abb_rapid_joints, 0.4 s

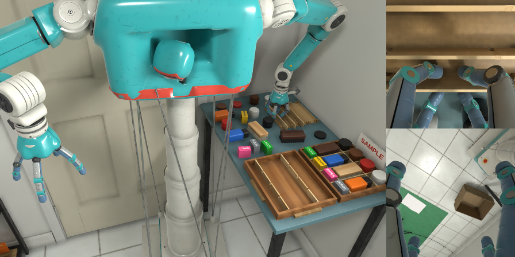R joints 37 70 -35 125 -100 98 146, 354 -333 330, 0 0 -100, 0 100 0, 126, tips 0 -73 123, 72 0 123, 0 72 123, -72 0 123. L joints -49 68 -66 94 -58 -26 -5, -232 451 21, 0 -1 -100, 57 82 -1, 30, tips 0 21 123, 22 0 123, 0 -22 123, -22 0 123. Torso joints 655. Base. Camera 918 -69 864, -79 10 -61, 12 99 0
T_ROB_R: MoveAbsJ [36.9,70.4,-35.2,125.3,-100.0,98.3,145.9], vmax, fine, tool0;
T_ROB_R: g_MoveTo 126.1;
T_ROB_R: Set_thumb [0.0,-72.6,123.2];
T_ROB_R: Set_index [72.4,0.0,123.3];
T_ROB_R: Set_middle [0.0,72.4,123.3];
T_ROB_R: Set_ring [-72.4,0.0,123.3];
T_ROB_L: MoveAbsJ [-48.6,67.6,-66.0,94.0,-58.1,-26.3,-4.6], vmax, fine, tool0;
T_ROB_L: g_MoveTo 30.0;
T_ROB_L: Set_thumb [0.0,21.4,122.9];
T_ROB_L: Set_index [21.8,0.0,122.9];
T_ROB_L: Set_middle [0.0,-22.0,122.7];
T_ROB_L: Set_ring [-21.7,0.0,122.9];
Set_torso [655.4];
Set_base [0.0,0.0,0.0];

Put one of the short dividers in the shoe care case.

T_ROB_R: Set_thumb [0.0,-72.5,123.2];
T_ROB_R: Set_index [72.3,0.0,123.3];
T_ROB_R: Set_ring [-72.3,0.0,123.3];
T_ROB_L: MoveAbsJ [-48.5,67.6,-66.1,93.9,-58.1,-26.3,-4.6], vmax, fine, tool0;
T_ROB_L: g_MoveTo 18.2;
T_ROB_L: Set_thumb [0.0,13.2,123.0];
T_ROB_L: Set_index [14.7,0.0,123.0];
T_ROB_L: Set_middle [0.0,-15.9,122.8];
T_ROB_L: Set_ring [-14.6,0.0,123.0];
